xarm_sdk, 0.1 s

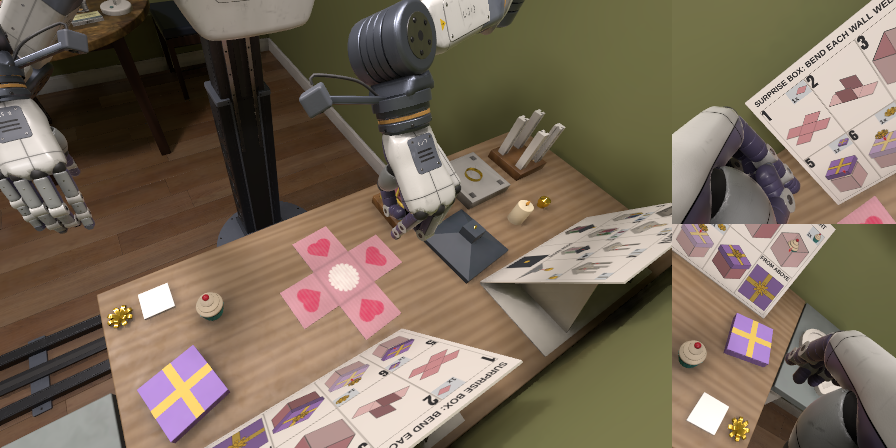R 332 -385 285, 0 0 -100, 100 0 0, 96, tips 15 -12 123, 20 106 124, 4 92 125, -13 98 123, -28 102 104. L 625 -19 326, 0 0 -100, -100 0 0, 0, tips 21 -45 81, 17 -48 125, 6 -44 74, -10 -40 66, -22 -39 60. Camera 796 -249 687, -48 36 -80, 50 86 8
right.set_servo_cartesian([331.5, -385.3, 285.4, -180.0, 0.0, 90.0])
right.set_gripper_position(849)
right.move_thumb(15.0, -12.0, 123.1)
right.move_index(19.9, 105.6, 124.2)
right.move_middle(3.9, 92.3, 124.7)
right.move_ring(-12.6, 98.1, 122.5)
right.move_little(-27.9, 101.8, 103.6)
left.set_servo_cartesian([624.7, -19.0, 325.6, 180.0, 0.0, -90.0])
left.set_gripper_position(0)
left.move_thumb(21.4, -44.5, 80.7)
left.move_index(17.5, -48.0, 124.6)
left.move_middle(5.9, -43.6, 74.3)
left.move_ring(-9.9, -40.3, 66.3)
left.move_little(-22.5, -38.9, 59.9)

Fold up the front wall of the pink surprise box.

right.set_gripper_position(634)
right.move_thumb(14.9, -11.9, 123.1)
right.move_index(16.3, 105.6, 124.2)
right.move_middle(5.8, 44.2, 83.1)
right.move_ring(-10.1, 39.8, 79.6)
right.move_little(-21.3, 43.1, 86.2)
left.move_thumb(21.7, -45.0, 81.0)
left.move_index(17.1, -48.3, 124.5)
left.move_middle(6.1, -43.7, 75.0)
left.move_ring(-9.9, -40.1, 66.3)
left.move_little(-22.1, -38.4, 60.3)
